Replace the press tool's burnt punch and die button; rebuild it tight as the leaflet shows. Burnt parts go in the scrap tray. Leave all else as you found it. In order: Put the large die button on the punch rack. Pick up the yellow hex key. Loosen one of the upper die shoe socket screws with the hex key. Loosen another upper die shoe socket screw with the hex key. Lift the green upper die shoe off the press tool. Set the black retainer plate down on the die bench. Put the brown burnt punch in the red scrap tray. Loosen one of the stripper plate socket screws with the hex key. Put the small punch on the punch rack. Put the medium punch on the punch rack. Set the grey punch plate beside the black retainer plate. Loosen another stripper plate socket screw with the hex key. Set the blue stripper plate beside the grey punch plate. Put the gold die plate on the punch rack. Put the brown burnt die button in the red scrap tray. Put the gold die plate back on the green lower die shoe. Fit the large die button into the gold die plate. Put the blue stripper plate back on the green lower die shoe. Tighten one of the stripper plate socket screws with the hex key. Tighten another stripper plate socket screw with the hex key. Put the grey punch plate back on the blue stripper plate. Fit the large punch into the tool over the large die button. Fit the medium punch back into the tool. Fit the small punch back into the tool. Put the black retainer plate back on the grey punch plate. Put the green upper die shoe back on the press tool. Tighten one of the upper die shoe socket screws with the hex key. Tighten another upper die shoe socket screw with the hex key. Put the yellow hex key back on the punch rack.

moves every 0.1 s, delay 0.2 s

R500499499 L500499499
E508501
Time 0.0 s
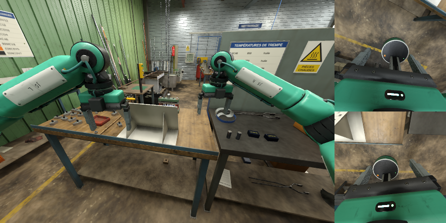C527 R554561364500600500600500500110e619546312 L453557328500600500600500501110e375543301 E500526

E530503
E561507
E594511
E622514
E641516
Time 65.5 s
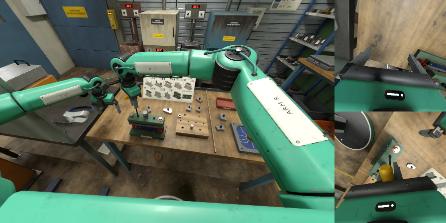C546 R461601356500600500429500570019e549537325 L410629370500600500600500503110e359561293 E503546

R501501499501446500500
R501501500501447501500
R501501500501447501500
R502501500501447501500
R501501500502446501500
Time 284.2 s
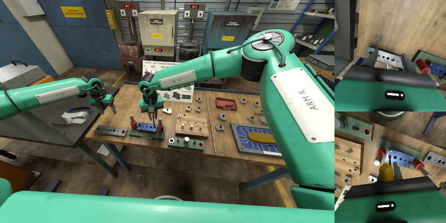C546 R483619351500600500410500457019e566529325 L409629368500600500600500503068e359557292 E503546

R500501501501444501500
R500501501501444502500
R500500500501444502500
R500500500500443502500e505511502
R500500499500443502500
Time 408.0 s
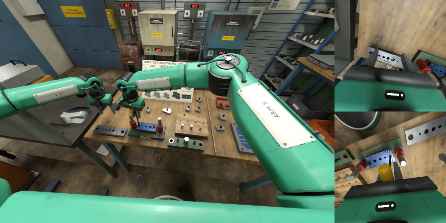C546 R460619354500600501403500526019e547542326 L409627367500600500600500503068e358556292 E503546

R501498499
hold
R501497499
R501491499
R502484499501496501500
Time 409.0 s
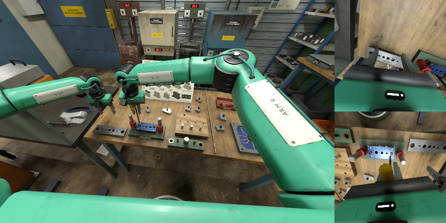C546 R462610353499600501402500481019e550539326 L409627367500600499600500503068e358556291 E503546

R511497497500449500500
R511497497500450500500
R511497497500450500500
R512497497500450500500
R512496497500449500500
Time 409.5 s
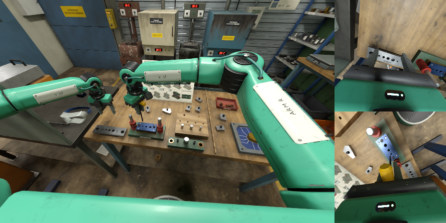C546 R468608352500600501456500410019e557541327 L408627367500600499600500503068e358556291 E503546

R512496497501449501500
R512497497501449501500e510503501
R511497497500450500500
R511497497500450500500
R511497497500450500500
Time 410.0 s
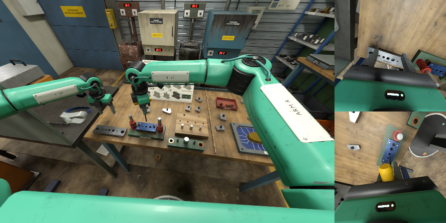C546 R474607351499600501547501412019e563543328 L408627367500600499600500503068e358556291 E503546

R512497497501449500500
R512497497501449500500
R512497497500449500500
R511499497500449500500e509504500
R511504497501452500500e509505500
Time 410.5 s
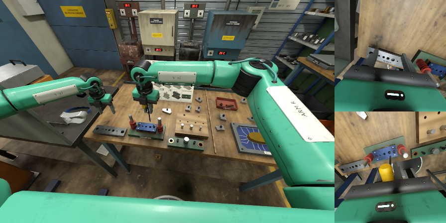C546 R479606350500600501599501485019e569545328 L408627367500600500600500503068e358556291 E503546

R508513498501462500500e505511501
R506520498500475500500e504514501
R504517499500488500500
R502510499
R500503499
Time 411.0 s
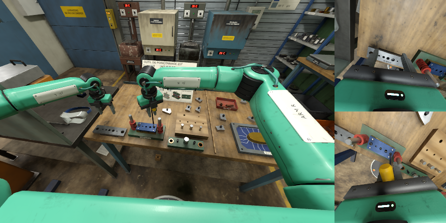C546 R483612350500600500586500551019e574549328 L408628367500600499600500503068e358556291 E503546

hold
hold
hold
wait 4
R501499498500499500500
hold
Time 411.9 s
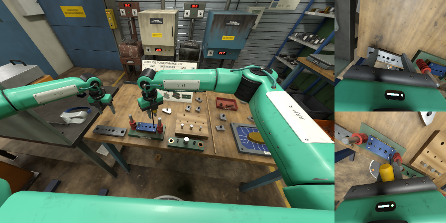C546 R483614350500600500586500551019e574551329 L408627367500600499600500503068e358556291 E503546

hold
hold
R501502499
R501505499
R501507499
R501507499
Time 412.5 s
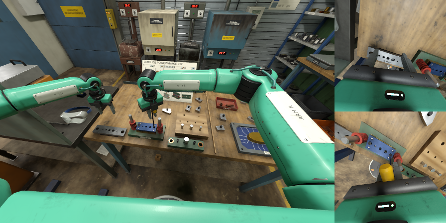C546 R483615350500600500585500552019e574551329 L408627367500600500600500503068e358556291 E503546

R501504498
hold
hold
hold
R501501499
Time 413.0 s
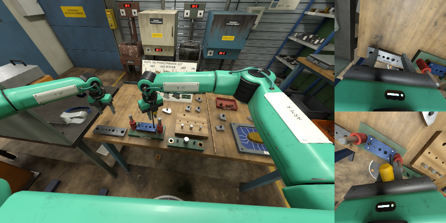C546 R483617350500600501585500552019e573552329 L408627367500600500600500503068e358556291 E503546

R501500499500502500500
R501500499500517500500
R501500499500533500500
R500500499500541500500
R500501499500543500500
R501501499500542500500
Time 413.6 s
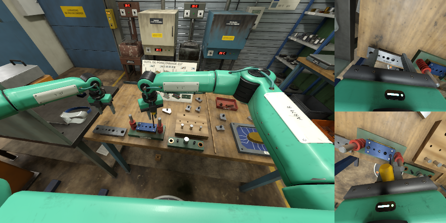C546 R483617350500600501595500530019e573552329 L408627367500600499600500503068e358556291 E503546

R501500500500542501500
R501499500500542501500
R501499500500541500500
R501500499500533500500
R501501499500522500500
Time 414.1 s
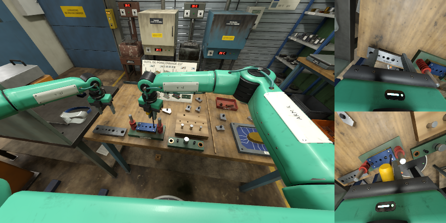C546 R483617350500600500589500454019e573552329 L408627367500600499600500503068e358556291 E503546

R501501499501511500500
hold
hold
R501500499500500500500
R501500499500504501500
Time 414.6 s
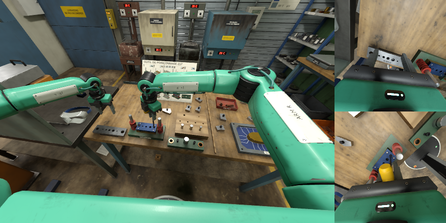C546 R483618350500600501567501425019e573551329 L408627367500600500600500503068e358556291 E503546

R501500499500522501500e499498500
R501500499500541500500
R501500498499551500500
R501500498499553500500
R501500498500554500500
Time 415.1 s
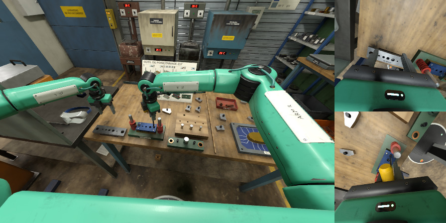C546 R483618350500600501540501408019e573550329 L408627367500600500600500503068e358556291 E503546

R501500498500554501500
R501500498500554501500
R501500498499554501500e497496500
R501500499499554500500
R501500499500554500500
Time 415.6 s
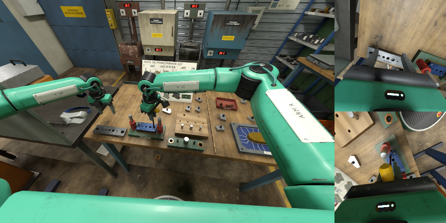C546 R483618350500600501445501416019e573548329 L408627367500600500600500503068e358556291 E503546

R501500499500554500500
R501500499500554500500
R501500499500554500500
R501500499500550500500
R501500499500532500500
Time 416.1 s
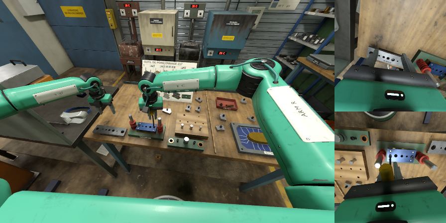C546 R483618350500600501400500501019e572545328 L408627367500600500600500503068e358556291 E503546

hold
hold
hold
R501494499500494500500
R501490499500486500500
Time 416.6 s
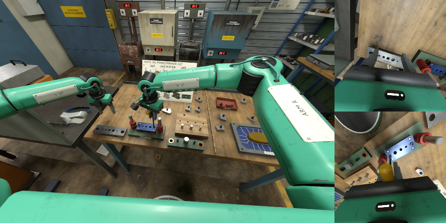C546 R483618350500600501412499547019e572544328 L408627367500600500600500503068e358556291 E503546

R501490499500471500500
R501495498501457500500
R501499498501450500500
R501500499500449500500e498505501
R501499499500448501500
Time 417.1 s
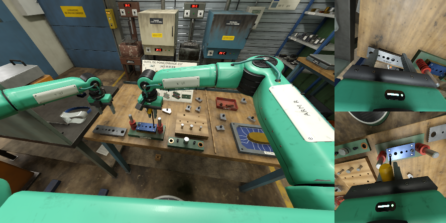C546 R483615350500600501400500509019e572544328 L408627367500600500600500503068e358556291 E503546

R500498498500449501500
R501499498501449500500
R501499499501449500500
R501499498500449501500
R501499499500449501500
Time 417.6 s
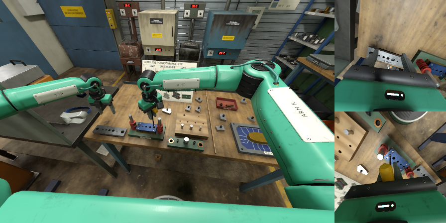C546 R483615349500600501435501424019e573547328 L408628367500600499600500503068e358556291 E503546

R501499499501449500500
R501499499501449500500
R501499498500448500500
R501500499500448500500e499501500
R501499499501449500500
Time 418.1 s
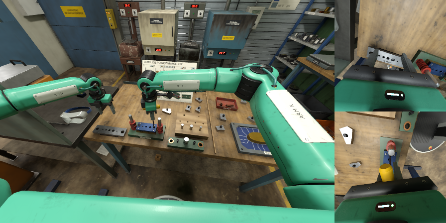C546 R483615349500600501524501403019e573550328 L408628367500600499600500503068e358556291 E503546

R501498499501449500500
R501499499500449500500
R501500499500449500500
R501499499500448500500
R501499499500448500500
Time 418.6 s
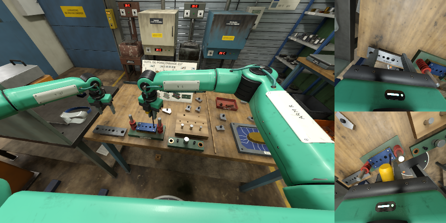C546 R483615349500600501593500463019e573551329 L408627367500600500600500503068e358556291 E503546

R501499499501449500500
R501499498501452500500
R501499498500470500500
R501499499500489500500
hold
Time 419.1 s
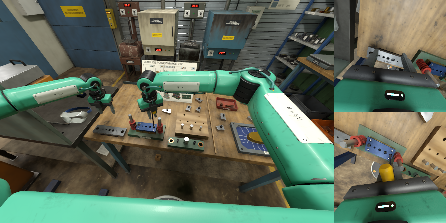C546 R483616349500600501585499553019e573553329 L408627367500600499600500503068e358556291 E503546

hold
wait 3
R501504499500499501500
R501508499
R501506500
hold
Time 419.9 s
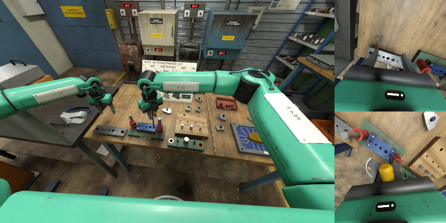C546 R483616349500600501579500561019e574553329 L408627367500600500600500503068e358556291 E503546

R501500499
R501500499500500500500
hold
R501500499500504500500
R501500499500522500500
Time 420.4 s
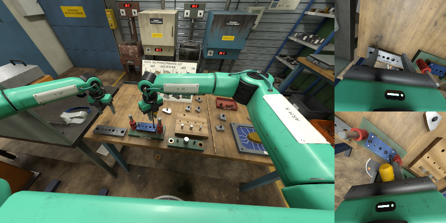C546 R483618350500600500579500561019e574554329 L408627367500600500600500503068e358556291 E503546

R501500499500541500500
R501500499500550500500
R501500499500553500500e498496500
R501500500499553500500
R501500500499553500500
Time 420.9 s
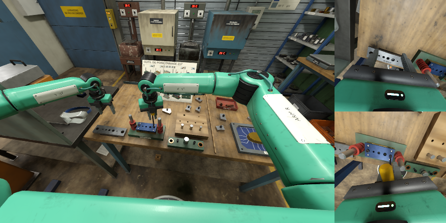C546 R483618350500600500599500516019e573554329 L408627367500600500600500503068e358556291 E503546

R501500499500553500500
R501500499500552500500
R501500499500553500500
R501500499500553500500
R501500499500552500500
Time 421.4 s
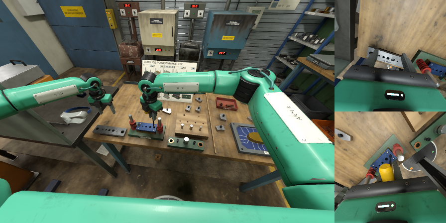C546 R483618350500600500569500427019e573552329 L408627367500600500600500503068e358556291 E503546

R501500499499552500500
R501500499499553500500
R500500499500553500500
R500500498500553500500e497495500
R500500499500553500500
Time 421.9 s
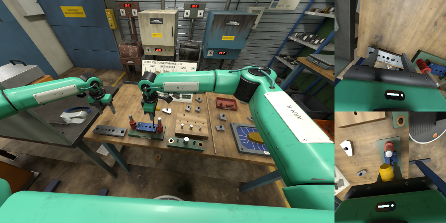C546 R483618350500600500478500402019e573551329 L408627367500600500600500503068e358556291 E503546

R500500499500552500500
R500500499500552500500
R500500499500553501500
R500500499500553501500
R501500499500553500500
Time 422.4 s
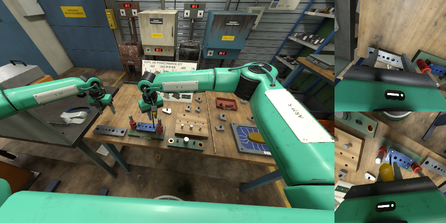C546 R483618350500600500407500463019e572548329 L408628367500600499600500503068e358556292 E503546

R501500499500549500500
R501500499500531500500
hold
R501500499500502500500
hold
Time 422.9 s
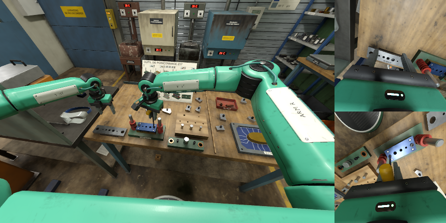C546 R483618350499600500411499546019e572547328 L408628367500600499600500503068e358556291 E503546

hold
R501495499500494500500
R501490499501485500500
R501490499501470500500
R501495498501457500500e499501500
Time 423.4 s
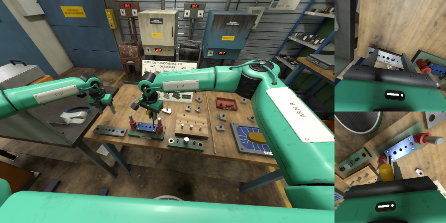C546 R483618350500600500411500545019e572547328 L408628367500600499600500503068e358556291 E503546

R501499498500450500500e500503500
R501499499500449501500
R501499499500449501500
R501499498501449501500
R501499498501448501500
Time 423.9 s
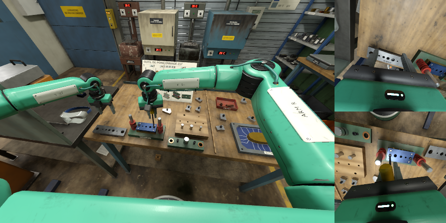C546 R483615350500600500404500471019e573547328 L408627367500600500600500503068e358556291 E503546

R501499498501449500500
R501499499501449500500
R501499499501449500500
R501499499500449501500
R501499499500448501500
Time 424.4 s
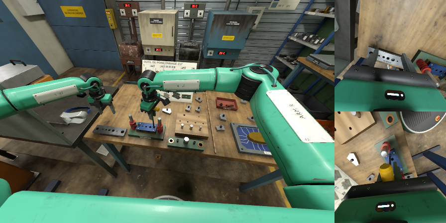C546 R483616350500600500468500405019e573549328 L408627367500600500600500503068e358556291 E503546

R501499499501448500500
R501499499501449500500e499501500
R501499498500449500500
R501499499500449500500
R501500499501448500500
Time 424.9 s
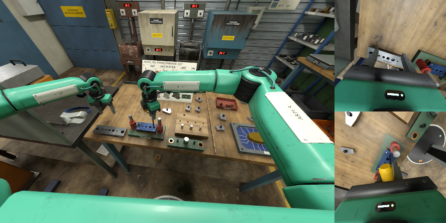C546 R483616350500600500559501419019e573551329 L408627367500600499600500503068e358556291 E503546

R501500499501448501500
R501499499500449501500
R501498499500449500500
R501499499501449500500
R501499498501452500500
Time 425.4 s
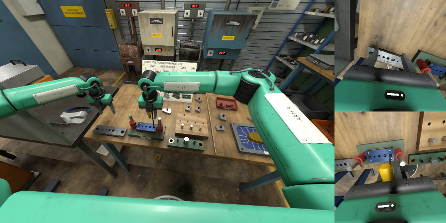C546 R483616350499600500600501500019e574553329 L408627367500600499600500503068e358556291 E503546

R501499498501469500500
hold
R501499499500498500500
hold
hold
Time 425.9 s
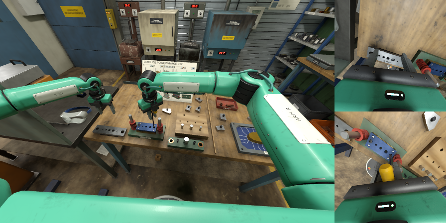C546 R483616350500600501579500561019e574554329 L408627367500600500600500503068e358556291 E503546

R501504499
R501508499
hold
R501501499
hold
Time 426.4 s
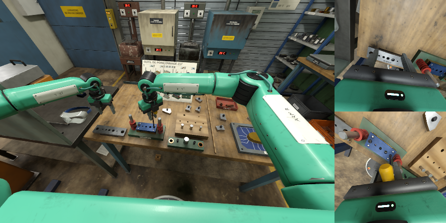C546 R483618350500600500579500561019e573555329 L408627367500600500600500503068e358556291 E503546

hold
R501500499500523500500e499499500
R501500499500546500500
R501500499500555500500
R501500499500555500500
R501500500499555500500
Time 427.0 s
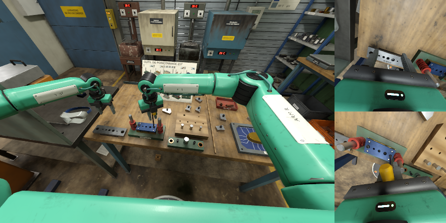C546 R483618350500600500594500533019e573555329 L408628367500600500600500503068e358556291 E503546

R501500500499555500500
R501500500500556500500e498496500
R501500499500556500500
R501500499500555500500
R501500499500555500500
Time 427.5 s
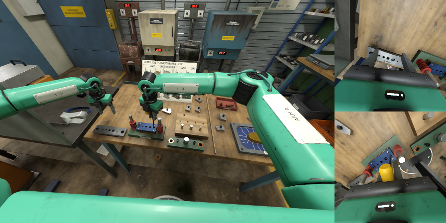C546 R483618350500600500577500436019e573554329 L408628367500600499600500503068e358556291 E503546

R501500499500556500500
R501500499500556500500
R501500499500555500500
R500500499500555500500
R500500499500555500500
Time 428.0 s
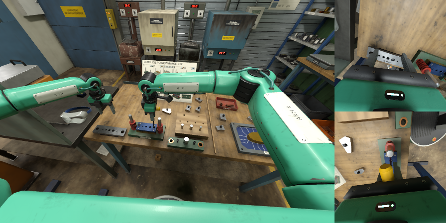C546 R483618350500600500485500401019e573552329 L408627367500600500600500503068e358556291 E503546

R500500499500556500500
R500500499500556501500
R500500499500555501500
R500500499500556500500e497496500
R500500500500556500500
